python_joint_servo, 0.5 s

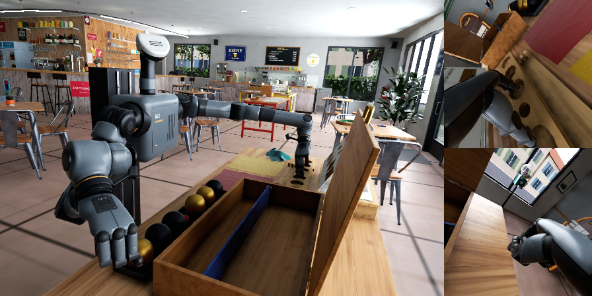R joints -7 37 47 117 31 -82 9, 394 -659 156, 19 -14 -97, 79 -56 24, 0, tips 37 63 103, 25 43 64, 6 40 65, -13 37 60. L joints 74 51 -70 33 130 -83 -108, 683 359 55, 21 -2 -98, 10 99 0, 96, tips 17 11 122, 28 -100 125, 6 -105 125, -13 -40 67. Torso joints 553. Base. Camera 658 -1013 495, -26 93 -26, 96 29 6
right.servo_j([-0.121, 0.639, 0.824, 2.036, 0.549, -1.439, 0.160])
right.gripper.move(0.000)
right.move_thumb(0.037, 0.063, 0.103)
right.move_index(0.025, 0.043, 0.064)
right.move_middle(0.006, 0.040, 0.065)
right.move_ring(-0.013, 0.037, 0.060)
left.servo_j([1.292, 0.889, -1.229, 0.581, 2.269, -1.444, -1.879])
left.gripper.move(0.096)
left.move_thumb(0.017, 0.011, 0.122)
left.move_index(0.028, -0.100, 0.125)
left.move_middle(0.006, -0.105, 0.125)
left.move_ring(-0.013, -0.040, 0.067)
torso.move(0.553)
base.move(0.000, 0.000, 0.000)

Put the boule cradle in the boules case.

right.move_thumb(0.036, 0.066, 0.102)
right.move_index(0.025, 0.042, 0.064)
right.move_middle(0.006, 0.040, 0.064)
right.move_ring(-0.013, 0.038, 0.060)
left.servo_j([1.278, 0.821, -1.202, 0.475, 2.239, -1.456, -1.927])
left.gripper.move(0.095)
left.move_thumb(0.017, 0.011, 0.123)
left.move_index(0.029, -0.105, 0.124)
left.move_middle(0.006, -0.104, 0.125)
